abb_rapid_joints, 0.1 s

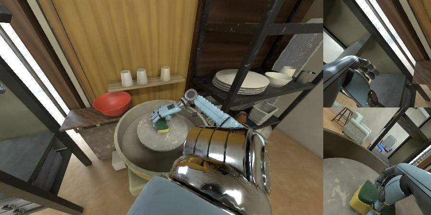R joints -30 47 43 99 103 -75 -69, 276 -474 93, 6 0 -100, 80 60 5, 50, tips 16 51 128, 25 118 127, 6 117 127, -11 113 123, -28 115 106. L joints 126 31 -88 76 -99 75 -105, 600 -101 453, 0 0 -100, -100 0 0, 108, tips 16 -23 126, 25 -155 127, 6 -155 127, -11 -156 122, -28 -156 103. Torso joints 455. Camera 70 -77 579, 36 -70 -62, -89 -46 0
T_ROB_R: MoveAbsJ [-29.8,46.5,42.6,99.4,102.7,-75.2,-68.6], vmax, fine, tool0;
T_ROB_R: g_MoveTo 50.4;
T_ROB_R: Set_thumb [16.4,50.6,127.9];
T_ROB_R: Set_index [25.3,118.0,127.3];
T_ROB_R: Set_middle [6.3,117.1,127.3];
T_ROB_R: Set_ring [-11.2,113.0,122.6];
T_ROB_R: Set_little [-28.0,114.5,106.2];
T_ROB_L: MoveAbsJ [126.2,31.2,-88.3,75.7,-99.4,74.7,-105.3], vmax, fine, tool0;
T_ROB_L: g_MoveTo 108.0;
T_ROB_L: Set_thumb [16.1,-22.9,126.3];
T_ROB_L: Set_index [24.9,-155.2,127.3];
T_ROB_L: Set_middle [6.5,-155.1,127.3];
T_ROB_L: Set_ring [-11.4,-155.9,122.4];
T_ROB_L: Set_little [-28.0,-155.7,103.1];
Set_torso [454.8];

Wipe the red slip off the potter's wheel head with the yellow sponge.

T_ROB_R: MoveAbsJ [-29.0,46.7,41.6,99.7,102.0,-74.6,-67.8], vmax, fine, tool0;
T_ROB_R: g_MoveTo 47.0;
T_ROB_R: Set_thumb [15.6,53.5,127.9];
T_ROB_R: Set_index [25.2,116.6,127.3];
T_ROB_R: Set_middle [6.3,116.2,127.1];
T_ROB_R: Set_ring [-11.2,111.6,122.6];
T_ROB_R: Set_little [-27.9,114.4,106.2];
T_ROB_L: MoveAbsJ [126.1,31.2,-88.3,75.5,-99.4,74.6,-105.4], vmax, fine, tool0;
